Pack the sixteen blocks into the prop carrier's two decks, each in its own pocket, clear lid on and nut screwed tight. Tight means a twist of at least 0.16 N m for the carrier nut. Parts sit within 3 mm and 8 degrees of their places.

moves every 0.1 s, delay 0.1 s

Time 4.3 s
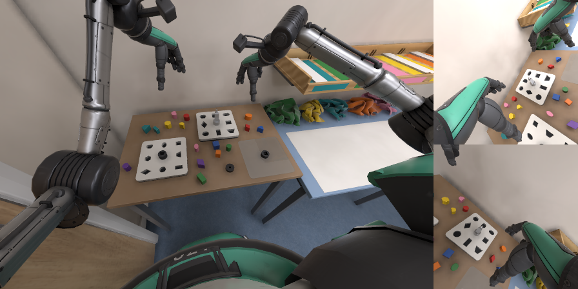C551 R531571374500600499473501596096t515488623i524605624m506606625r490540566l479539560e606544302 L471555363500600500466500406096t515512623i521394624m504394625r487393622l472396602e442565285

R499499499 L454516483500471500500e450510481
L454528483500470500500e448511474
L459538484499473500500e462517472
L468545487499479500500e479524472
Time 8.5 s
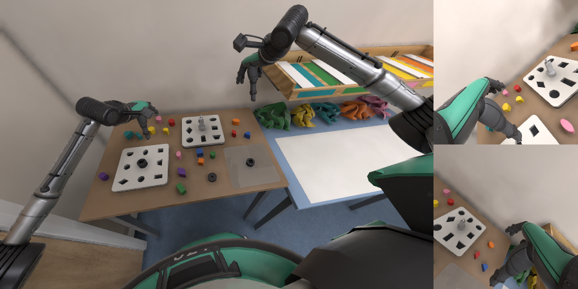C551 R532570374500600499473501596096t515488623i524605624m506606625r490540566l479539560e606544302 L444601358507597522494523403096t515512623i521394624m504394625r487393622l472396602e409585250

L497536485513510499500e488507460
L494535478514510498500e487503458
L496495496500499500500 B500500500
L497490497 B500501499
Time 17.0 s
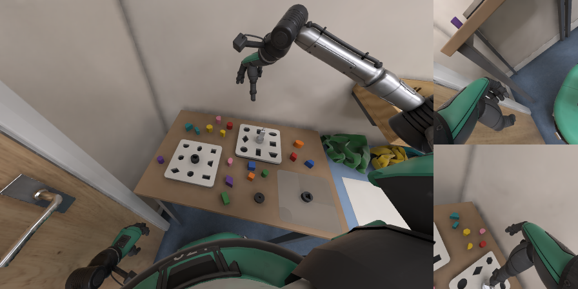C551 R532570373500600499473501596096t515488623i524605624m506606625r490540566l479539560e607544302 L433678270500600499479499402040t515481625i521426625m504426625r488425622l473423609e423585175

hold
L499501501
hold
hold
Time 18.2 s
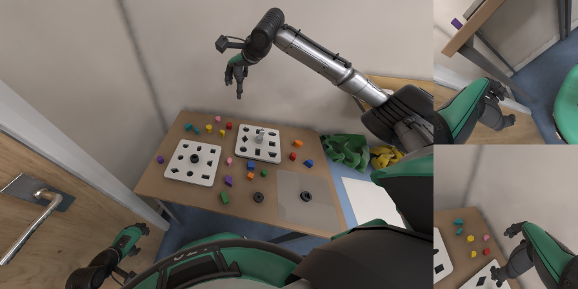C551 R518574379500600498469502595079t515498624i524591626m506595625r490540566l479539560e595547310 L432678270500600500479500402040t515481625i521426625m504426625r488425622l473423609e423585176

R466543512501497501500t500512500i500489500m500488500
R471547511501497501500t500511500i500496500m501489500
R476550509501498500500t500504500i500496500m501495500e479516503
R480552507501498500500t500503500m500496500e481516501
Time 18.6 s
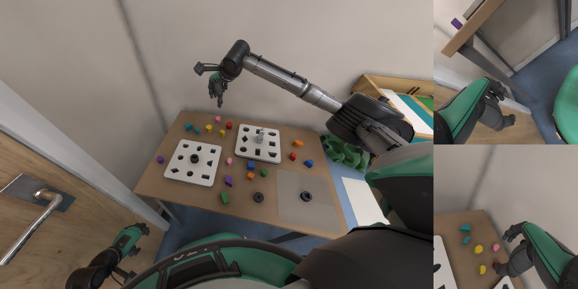C551 R503591384500600499465501594052t515512625i524579626m506580625r490540566l479539560e583554315 L432678270500600500479500402040t515481625i521426625m504426625r488425622l473423609e423585176

R486554505t500499500i500499500m500499500e485518498
R491553503t500511499i500494499m500494499r500501498l500500499
R496545501t500501500i500499500m500499500r500501500l501500500
R499534500t500508499i500496499m500496499r500500499
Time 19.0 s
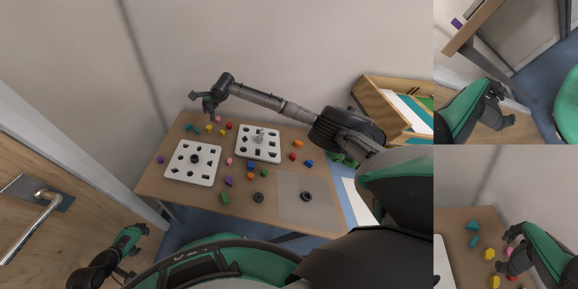C551 R497614387500600499463501593045t515516624i524576625m506576625r490540566l479539559e575562314 L432678270500600500479500402040t515481625i521426625m504426625r488425622l473423609e423585176

R500519500t500497500i500503500m500502500r500500501l500500501
R500507500i500502500
R500501500500500500500
hold
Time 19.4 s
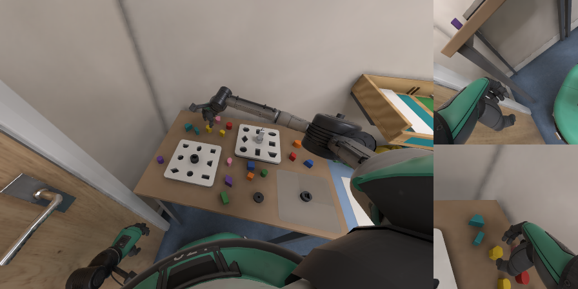C551 R496623387500600499463501593042t515519624i524576625m506575625r490540566l479539560e574565313 L432678270500600500479500402040t515481625i521426625m504426625r488425622l473423609e423585176

hold
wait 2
R500504499
R500510499
R499514499
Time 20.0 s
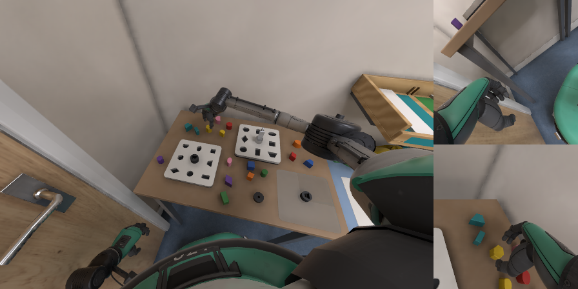C551 R496625387500600499463501593044t515517624i524576625m507576625r490540566l478539560e573565313 L432678270500600500479500402040t515481625i521426625m504426625r488425622l473423609e423585176

R499515499
R500513500
R500509500
R500504500
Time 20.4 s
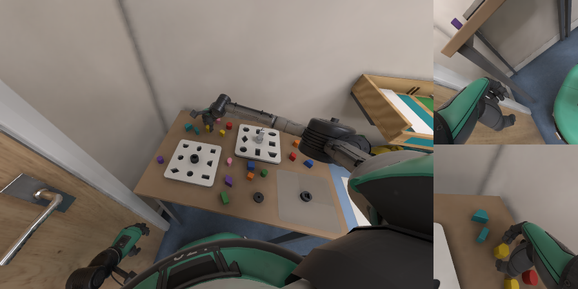C551 R496630387500600499463501593044t515517624i524576625m507576625r490540566l478539560e572568312 L432678270500600500479500402040t515481625i521426625m504426625r488425622l473423609e423585176

R500502500
hold
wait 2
Rt500506500i500495500m500495500
R500499500500501500500t500511500i500489500m500490500
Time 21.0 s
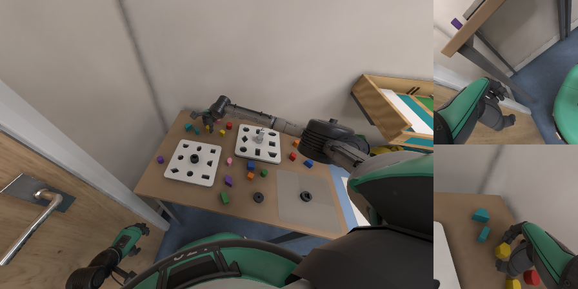C551 R496631387500600499463501593044t515517624i524576625m507576625r490540566l478539560e572568312 L432678270500600500479500402040t515481625i521426625m504426625r488425622l473423609e423585176

Rt500505500i500498500m500498500l501500499
R500499500500499500500t501519496i499492498m499492498r500500498l501501498
Rt500501500i500497500m500497500r500499500l501500500
Rt500497501m500499501r500500501
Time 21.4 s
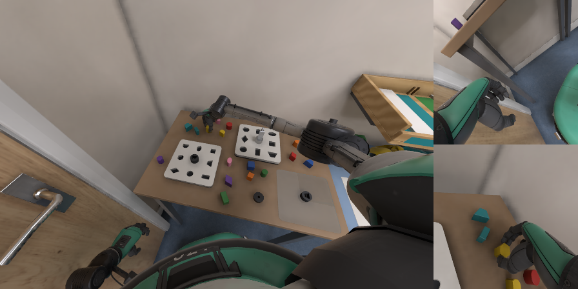C551 R496631387500600499463501593028t515527624i523570625m506570625r490540566l479539559e572568312 L432678270500600500479500402040t515481625i521426625m504426625r488425622l473423609e423585176

R501499500t500507499i500498500m500496499r500500501l500499500
R501496500t502528490i498490496m500489495r500500497l500500498
R504486500500499500500t505541480i498482493m499481491
R510476500500498500500t504538481i498482493m499479490l501500497
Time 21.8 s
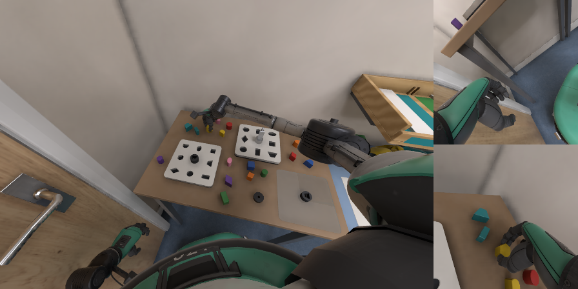C551 R496631387500600499463501593023t516530624i523566625m506569625r490540566l479539559e572568312 L432678270500600500479500402040t515481625i521426625m504426625r488425622l473423609e423585176

R526473499500494500500t504537481i497480493m499476489r500500497l501501497e530485499
R541476498500489500500t503536482i496482493m500475489e541482494
R551482499500487500500t503533484i497483494m500477490r500500497l500500498
R554487499499486500500t502530486i498485495m501481492r500500497l500500498
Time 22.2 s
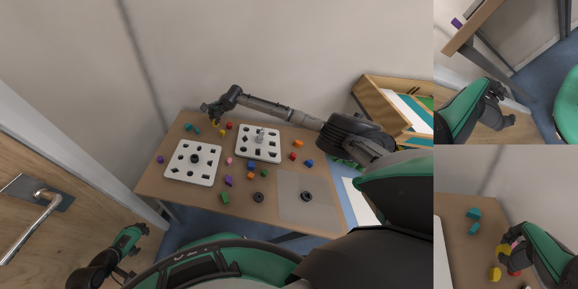C551 R506620386500600500454500589019t516532623i523564624m504569625r490540562l479540555e584562311 L433678270500600500479500402040t515481625i521426625m504426625r488425622l473423609e423585176

R556493498499486500500t501526489i498488496m501483494l500500498
R555497498500486501500t500523491i498490497m502485495r500501497l500501498
R552502499500487500500t500520493i498492498m501486496l500501498
R547507499500488500500t499517494i499493498m501487496
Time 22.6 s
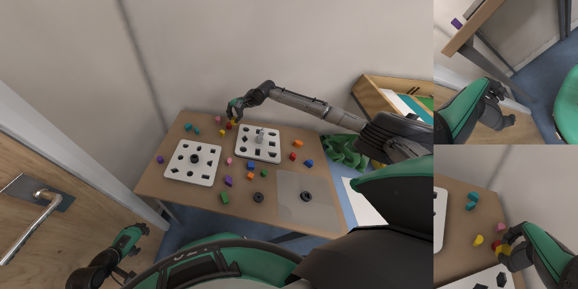C551 R530617385500600500437500578020t516532623i524564624m505569625r490540559l479540553e600557304 L432678270500600500479500402040t515481625i521426625m504426625r488425622l473423609e423585176

R532513500499492500500t499515495i499494498m501488496r500501499l500501499
R516516500499496500500t500514496i499495499m501489496l500501499
R505511500t500514496i499496499m500487495r499501499
R501504500r499501499
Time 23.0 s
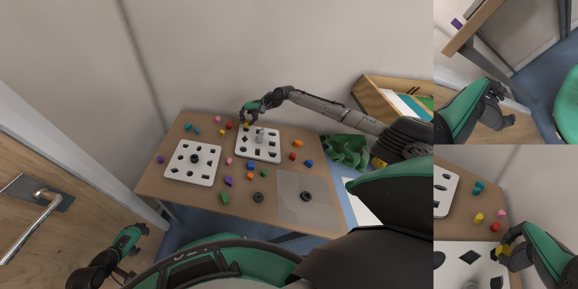C551 R543622385500600499428500569021t515531624i524563624m506570626r490541557l478541551e605556300 L432678270500600500479500402040t515481625i521426625m504426625r488425622l473423609e423585176

Rt501516495r500502499
Rt501517495i499496499m500487495
Rt501518494i499495498m500486495
Rt501519493
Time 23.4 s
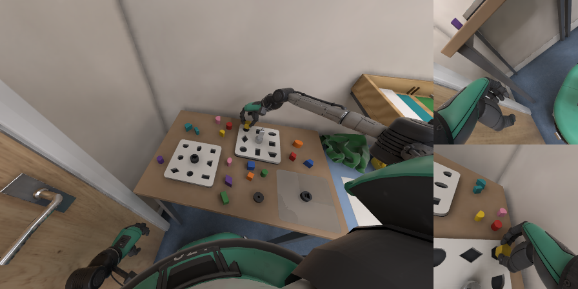C551 R544623385500600499427501569021t515530624i523563624m506569625r490543556l478542551e605557300 L432678270500600500479500402040t515481625i521426625m504426625r488425622l473423609e423585176

hold
Rt502520493i499494498m500485494
Rt502523492i499492498m500483493
Rt502525490i498491497m500482492
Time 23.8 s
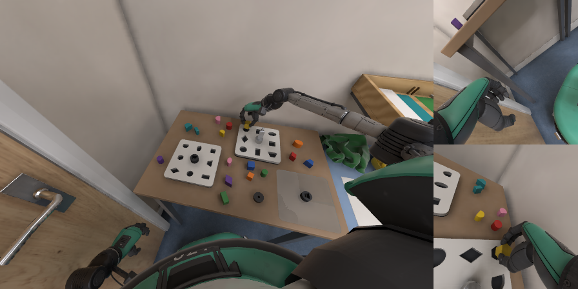C551 R544623385500600499428501569020t515531623i524563624m506569625r490543556l478542551e605557300 L432678270500600500479500402040t515481625i521426625m504426625r488425622l473423609e423585176

R500500500500499500500
R500500499501495500500t502524491i498493498m499483493
R500500499501492500500t502523492i499493498
R500500499501490499500
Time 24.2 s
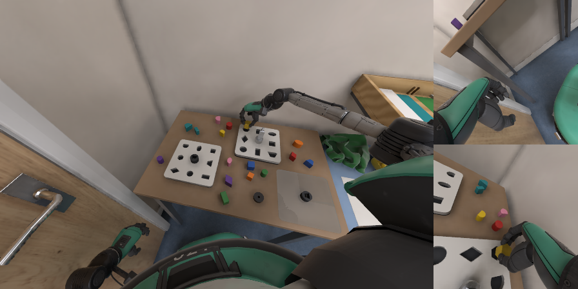C551 R544623385500600500424500565020t515531623i523563624m506569625r490543556l478542551e604557300 L432678270500600500479500402040t515481625i521426625m504426625r488425622l473423609e423585176

R499500498500490499500t502521493i499494498m500485494
R499500498500490500500t501519493
R499499498500491500500t501518494i499495499
R499499499500494500500m500486495
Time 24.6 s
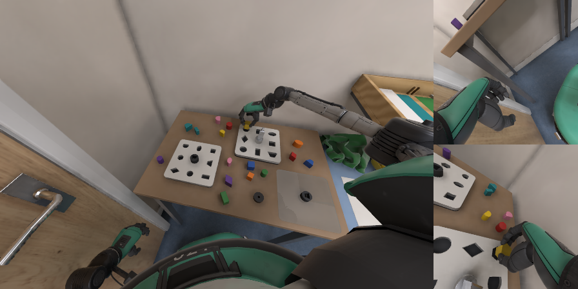C551 R544623384500600500415500553020t515531624i523563624m505569625r490543556l478542551e603558300 L432678270500600500479500402040t515481625i521426625m504426625r488425622l473423609e423585176

hold
R500500500
Rt500517495
Ri499496499
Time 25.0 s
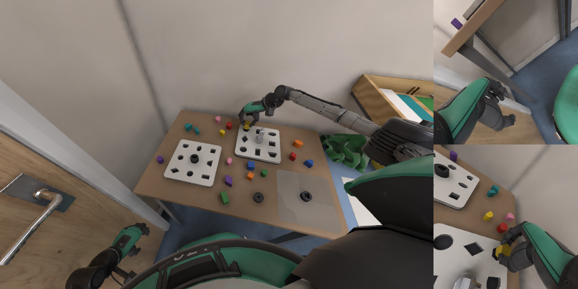C551 R543623384500600500413500550020t515530624i523563625m505569625r490543556l478542551e602558301 L432678270500600500479500402040t515481625i521426625m504426625r488425622l473423609e423585176

Rm501487495
Rt500517495
Rt500516495
hold
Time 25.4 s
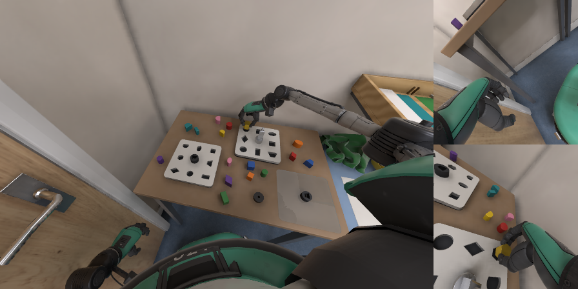C551 R543623384500600500413500550021t515530624i523563625m506569625r490543556l478542551e602558301 L432678270500600500479500402040t515481625i521426625m504426625r488425622l473423609e423585176

Rt500515495i499497499m500488495
Ri499498499
R500502500500499500500
R500505500499498500500t501517495i499496499m499487495
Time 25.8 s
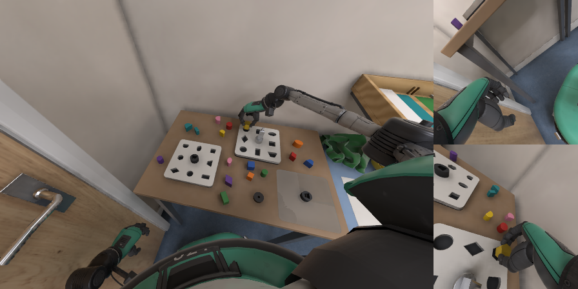C551 R543623384500600500413500550021t515530624i523563624m507569625r490543556l478542551e602558301 L432678270500600500479500402040t515481625i521426625m504426625r488425622l473423609e423585176

R500507499499498500500t502522492i499494498m499485494
R500507499t502524491i499492497m499484493
R500506500t502525491i499491497m500482493
R500506500t502525491
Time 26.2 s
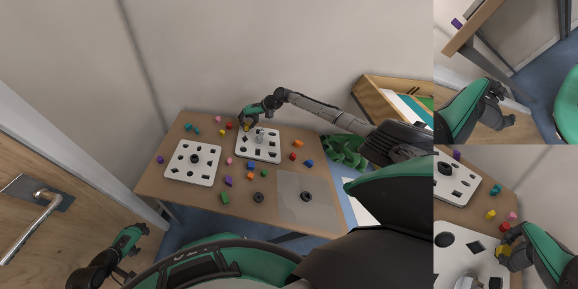C551 R543626384500600499412501548020t515530624i523563624m506569625r490543556l478542551e601559301 L432678270500600500479500402040t515481625i521426625m504426625r488425622l473423609e423585176

R500507500t502526491
R500507500
R500505500t502523492i499494499m499485495
R500502500t501521493i499495499m499486495e500497502
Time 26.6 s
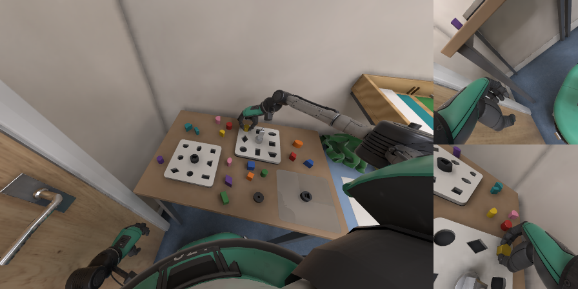C551 R543629384500600499412501548020t515530624i523562624m507569625r490543556l478542551e600561301 L432678270500600500479500402040t515481625i521426625m504426625r488425622l473423609e423585176

Rt501519494i499495499m499487495
Rt501516495i499496499m500488496
Rt501514496i499497499m500489496
Rt501513496i499498499
Rt500509498m500492498
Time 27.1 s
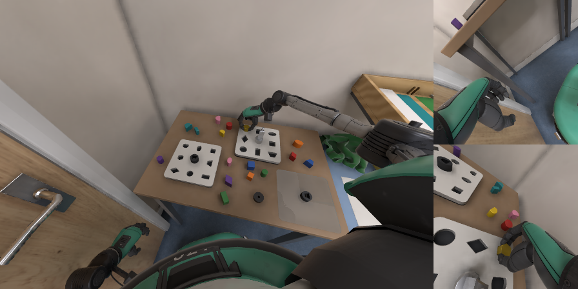C551 R543629384500600499412501548021t515530624i523563625m506569625r490543556l478542551e600560302 L432678270500600500479500402040t515481625i521426625m504426625r488425622l473423609e423585176

Rt500503499i500499500m500497499
R500500500500501500500t499500500i501500500m500501500
Rt500499500i500501500
R500500500500499500500t500499500i500502500m500502500
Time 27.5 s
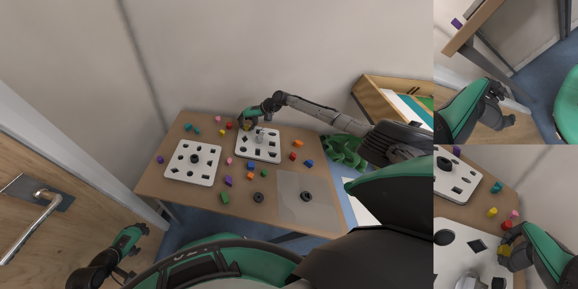C551 R543629384500600499413500549023t515528624i524564625m506570625r490543556l478542551e600560302 L432678270500600500479500402040t515481625i521426625m504426625r488425622l473423609e423585176

Rt500498500i500503500m500502500
R500498500t500493500i500507501m500506500r500499501l500499501
R499487500500501500500t500488500i500512501m500510500r500499502
R496476502500502500500m500507500r500498506l500499504
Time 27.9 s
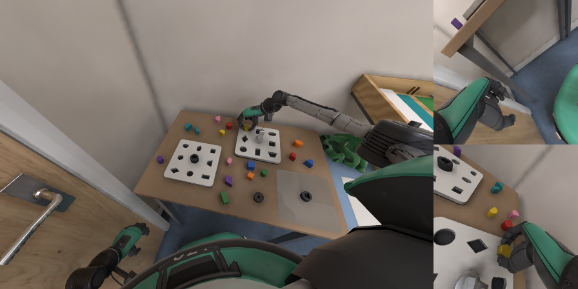C551 R543629384500600499412500548029t515526624i524567625m506573626r490543556l478541551e600560302 L432678270500600500479500402040t515481625i521426625m504426625r488425622l473423609e423585176

R482475507500508500500i500507500m500502500r500499504
R468480512499516500500r500497504l501499506
R459489515499520500500r500498503
R458498515500520500500r500499503l501499504
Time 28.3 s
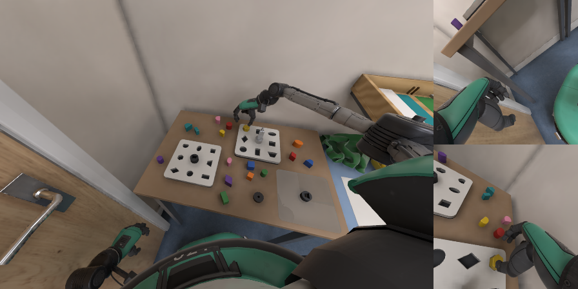C551 R536620387500600499419501559048t515515624i524578626m506579626r490541561l478540555e599557304 L432678270500600500479500402040t515481625i521426625m504426625r488425622l473423609e423585176

R469508511501514501500r500500502
R483514506501508501500r500500502
R494511502r500500502
hold
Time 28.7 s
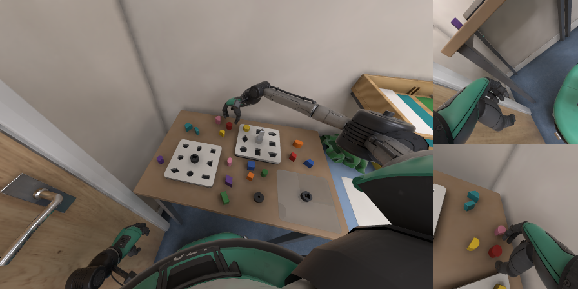C551 R523622392500600498434501575048t515515624i524578625m506579626r491539564l479539559e591560309 L433678270500600500479500402040t515481625i521426625m504426625r488425622l473423609e423585176

R500501500r500501501
hold
hold
hold
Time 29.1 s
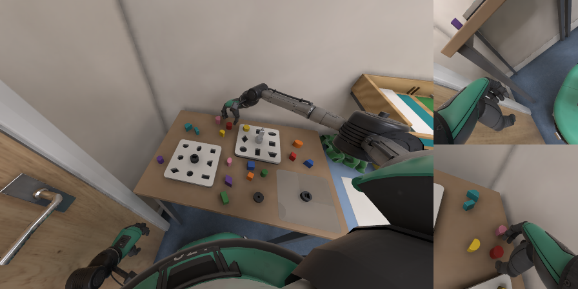C551 R523623392499600499434501575048t515515624i524578625m506579626r491540566l479539559e590560309 L432678270500600500479500402040t515481625i521426625m504426625r488425622l473423609e423585176

hold
R500505500
R500510500
R499514500
R500515500
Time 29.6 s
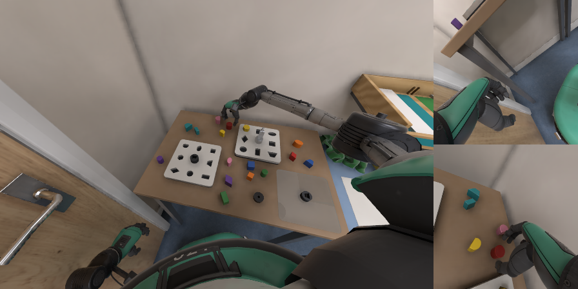C551 R523626392500600499434501575048t515515624i524578625m506578626r491540566l479539559e589561309 L432678270500600500479500402040t515481625i521426625m504426625r488425622l473423609e423585176

R500513500
R500509500
R500504500
hold
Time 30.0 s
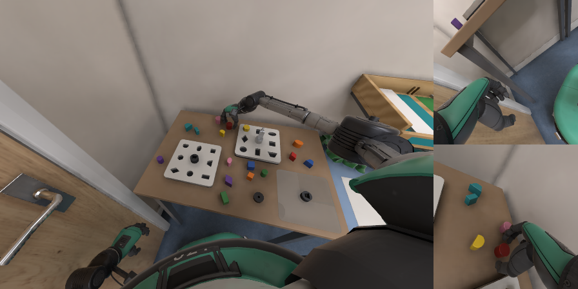C551 R522631392499600499434501575048t515515624i524578625m506578626r491540566l479539559e588563309 L432678270500600500479500402040t515481625i521426625m504426625r488425622l473423609e423585176

hold
R500500500
hold
R500500500500501499500t500506500i500494500m500494500
Rt500511500i500489500m500488500
R500499500500501500500t500512500i500488500m500488500
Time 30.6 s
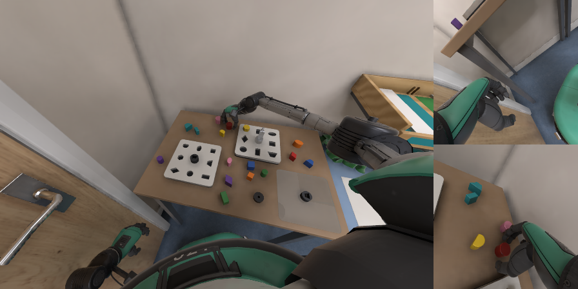C551 R523632392500600499435501576046t515516624i524577626m506577626r491540566l479539559e588563309 L432678270500600500479500402040t515481625i521426625m504426625r488425622l473423609e423585176

R500499500500500500500t500505499i500497499m500497499
R500500500500499500500t502519495i499491498m500491497r499501498l500500498
Rt503532488i498485495m499485493r500500497
Rt504537485i497481494m499481492l501500497
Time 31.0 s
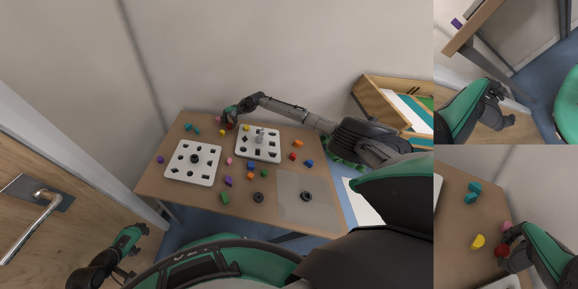C551 R523631392500600499434501576026t515526624i524568625m506568625r490540566l479539559e587563309 L432678270500600500479500402040t515481625i521426625m504426625r488425622l473423609e423585176

R500499500i497481493m499481491r500500497
Rt504532487i498482494m500481493r500500497l501501498
R500498500t502525491i499485496m500485495l500500498
R501490497t502521493i499488497m500489496r500500497l500500498
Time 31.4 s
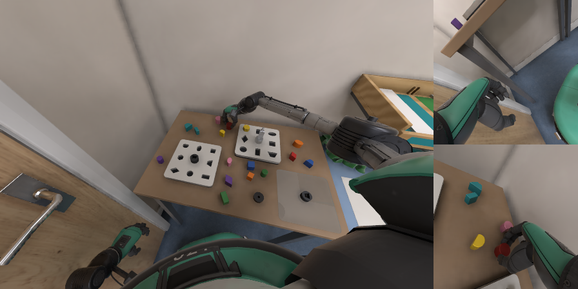C551 R523631392500600499434501575023t515528624i523566625m506567625r490540562l479539556e587563309 L432678270500600500479500402040t515481625i521426625m504426625r488425622l473423609e423585176

R503477493t501516495i498492498m499491497l500500498e514488498
R507470481500501500500t500511497i498494499m500494498r500500497l500501498
R513472463500502500500t500508498i499496499m500495498l500501498
R517479450499503500500r499501498
